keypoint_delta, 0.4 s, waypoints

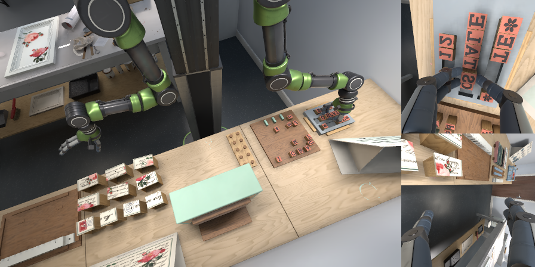R -624 716 306, -67 65 -36, -57 -76 -31, 126, tips 0 -75 146, 12 74 147, -12 74 147. L 621 895 536, -4 99 15, 38 15 -91, 23, tips 0 21 145, 12 -19 147, -12 -20 147. Base. Camera 1799, -9 89 45, 100 10 0

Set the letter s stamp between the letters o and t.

R499500500501500500502500499i500500500m500500500 L498503504498498506509504480t500493498i500508498m500507498
